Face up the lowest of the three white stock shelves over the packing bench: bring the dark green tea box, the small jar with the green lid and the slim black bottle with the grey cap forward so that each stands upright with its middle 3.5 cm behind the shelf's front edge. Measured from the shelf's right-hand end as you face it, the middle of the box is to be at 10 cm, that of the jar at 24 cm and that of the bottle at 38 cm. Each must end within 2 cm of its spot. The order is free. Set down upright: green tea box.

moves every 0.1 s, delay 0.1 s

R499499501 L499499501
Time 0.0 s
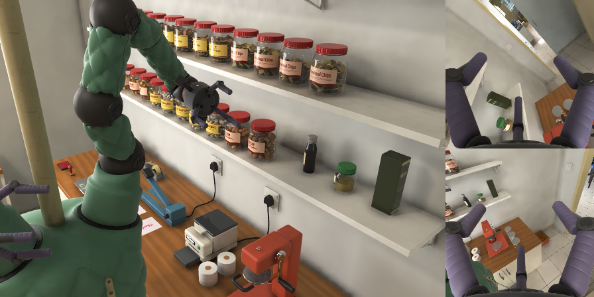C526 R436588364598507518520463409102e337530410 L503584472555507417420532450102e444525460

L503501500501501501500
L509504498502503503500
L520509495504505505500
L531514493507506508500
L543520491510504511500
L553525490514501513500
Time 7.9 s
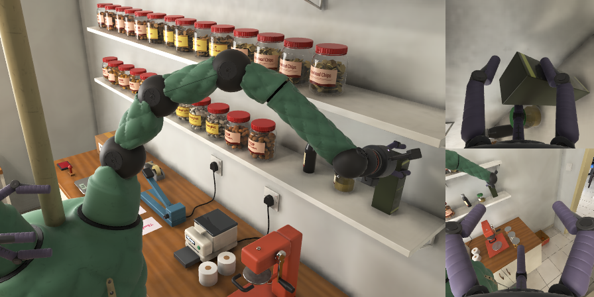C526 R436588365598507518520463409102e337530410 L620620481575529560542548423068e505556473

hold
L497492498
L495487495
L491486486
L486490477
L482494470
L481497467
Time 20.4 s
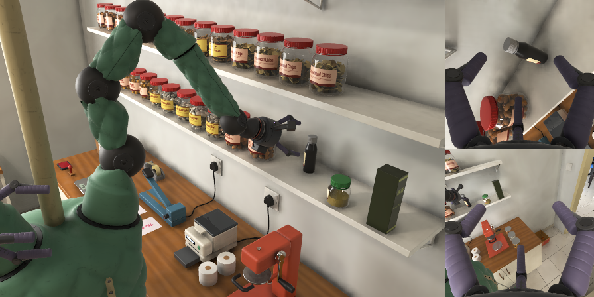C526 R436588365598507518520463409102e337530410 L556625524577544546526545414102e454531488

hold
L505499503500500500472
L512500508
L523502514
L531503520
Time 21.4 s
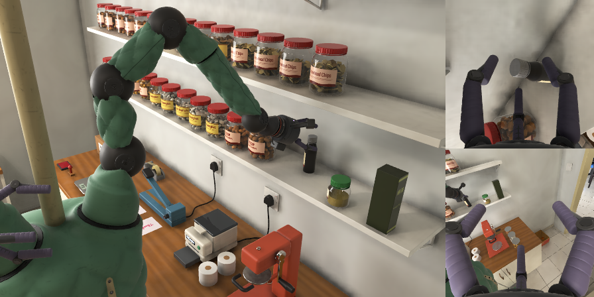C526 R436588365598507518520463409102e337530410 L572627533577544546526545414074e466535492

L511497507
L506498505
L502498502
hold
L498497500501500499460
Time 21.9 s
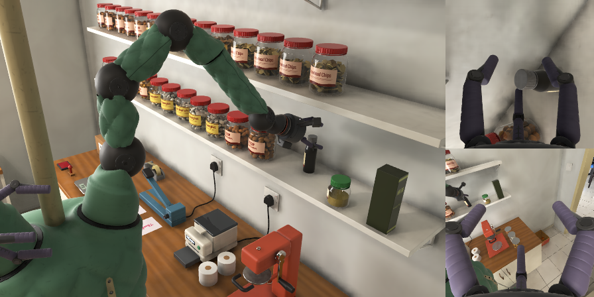C526 R436588365598507518520463409102e337530410 L576627535577544546526545414074e470537493

L498497500501500499460
L498498500500500500460
L498498500500500500460
L499499500500500500460
L498498500500500500460
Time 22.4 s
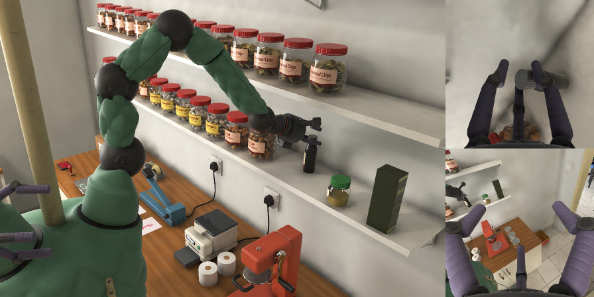C526 R436588365598507518520463409102e337530410 L576626535577544546526545415035e470537493

hold
L498498500
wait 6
L497492499
L495487495
L491486486
L486490477
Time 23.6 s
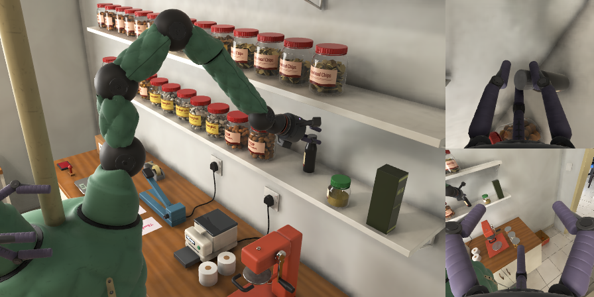C526 R436588365598507518520463409102e337530410 L576625535577544546526545414034e469536493

L482494470
L481497468
L482498468
L483500469
L484501472
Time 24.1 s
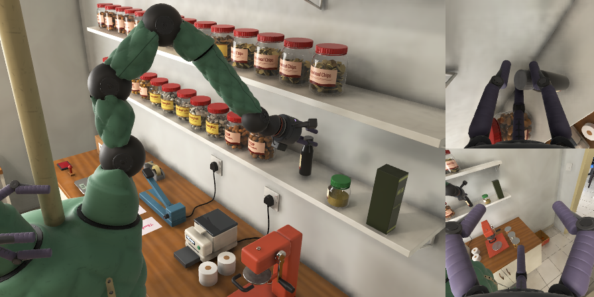C526 R436588365598507518520463409102e337530410 L570623524577544546526545415034e463533490

L486504475
L490506483
L494508491
hold
hold
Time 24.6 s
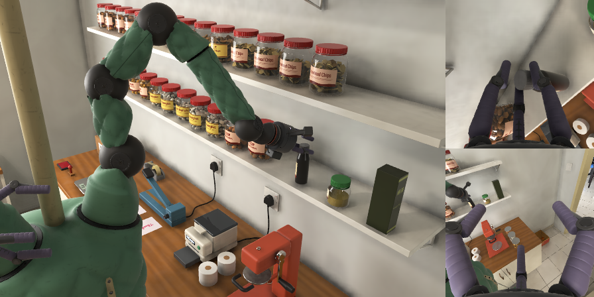C526 R436588365598507518520463409102e337530410 L565625514577544546526545415034e461533489

hold
L498499500
hold
hold
L499499500500500500540
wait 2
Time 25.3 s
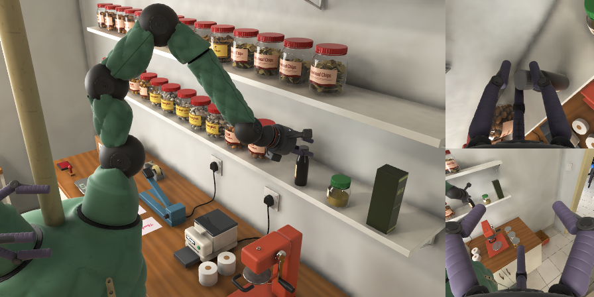C526 R436588365598507518520463409102e337530410 L565626514577543546526545415034e462533489

hold
L498498501
L498498501
hold
hold
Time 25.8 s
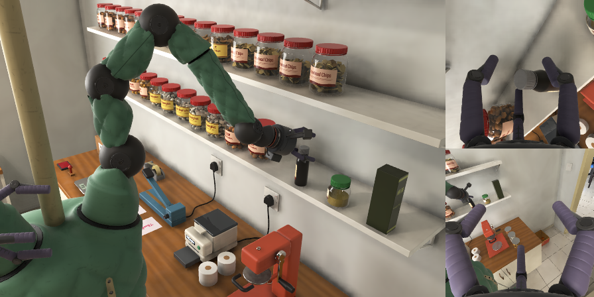C526 R436588365598507518520463409102e337530410 L565627514577544546526545415074e462533489

L496497499500500500528
L490495496
L481493490
L471491484
L462490478
L455488474e464489502
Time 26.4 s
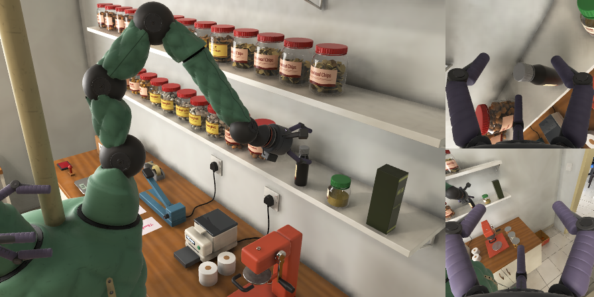C526 R436588365598507518520463409102e337530410 L561625512577544546526545415101e458532489

L453488473
L454489474
L461491479
L469492484
L480495490
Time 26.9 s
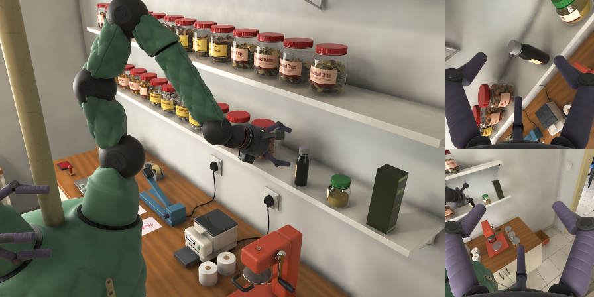C526 R436588364598507518520463409102e337530410 L543621501577543546526545415102e442528491

L489497495
hold
hold
hold
hold
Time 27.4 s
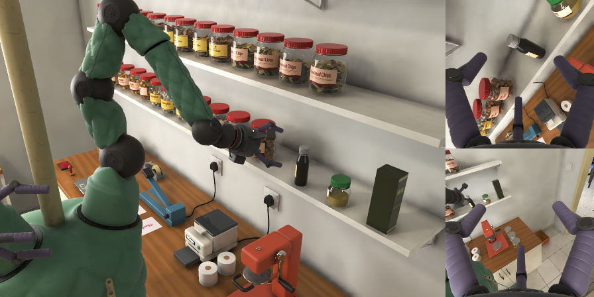C526 R436588365598507518520463409102e337530410 L538620498577544546526545415102e438528492

hold
hold
L500499500
hold
hold
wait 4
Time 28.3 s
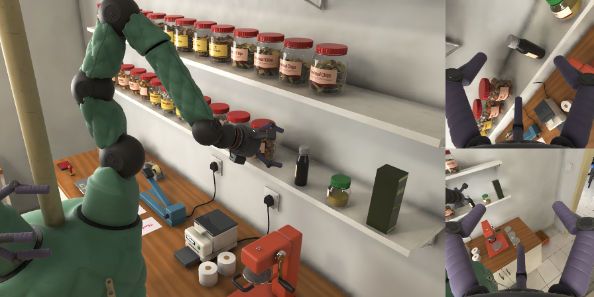C526 R436588365598507518520463409102e337530410 L538620498577544546526545415102e438528492

hold
hold
hold
hold
hold
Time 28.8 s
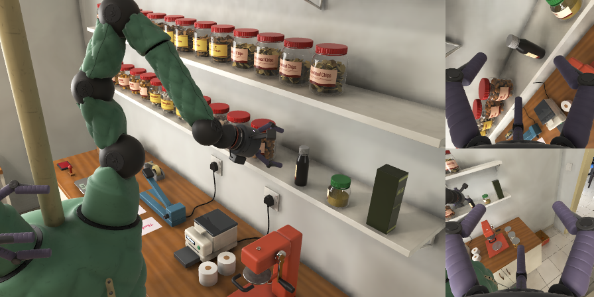C526 R436588365598507518520463409102e337530410 L538620498577544546526545415102e438528492

done
